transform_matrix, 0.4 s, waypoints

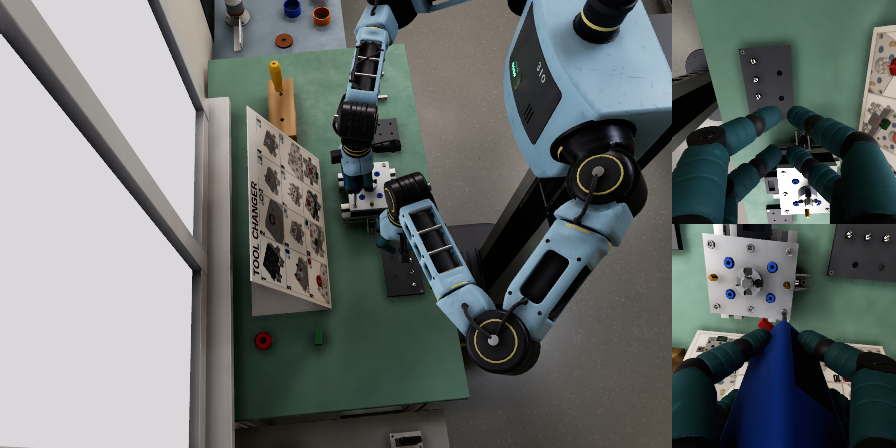R 418 0 1061, 1 -1 -100, -11 99 -1, 18, tips 20 -16 129, 19 18 130, -19 17 130, -19 -17 130. L 341 147 1033, 0 0 -100, 100 -7 0, 3, tips 19 10 131, 19 -10 131, -19 -9 131, -19 10 131. Base. Camera 482 577 2106, -1 -41 -91, -100 8 -2
right matrix: -0.994 -0.109 0.010 0.418 -0.109 0.994 -0.011 0.000 -0.009 -0.013 -1.000 1.061; gripper: 0.018; thumb: 0.020 -0.016 0.129; index: 0.019 0.018 0.130; middle: -0.019 0.017 0.130; ring: -0.019 -0.017 0.130
left matrix: 0.066 0.998 0.001 0.341 0.998 -0.066 0.005 0.147 0.005 0.000 -1.000 1.033; gripper: 0.003; thumb: 0.019 0.010 0.131; index: 0.019 -0.010 0.131; middle: -0.019 -0.009 0.131; ring: -0.019 0.010 0.131
base: 0.000 0.000 0.000

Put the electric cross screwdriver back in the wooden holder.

right matrix: -0.994 -0.109 0.011 0.417 -0.109 0.994 -0.011 -0.001 -0.009 -0.012 -1.000 1.059; gripper: 0.003; thumb: 0.018 0.009 0.116; index: 0.019 -0.021 0.105; middle: -0.019 -0.021 0.105; ring: -0.017 0.022 0.104
left matrix: 0.067 0.998 0.001 0.340 0.998 -0.067 0.005 0.147 0.005 0.000 -1.000 1.033; thumb: 0.019 0.010 0.130; index: 0.019 -0.009 0.131
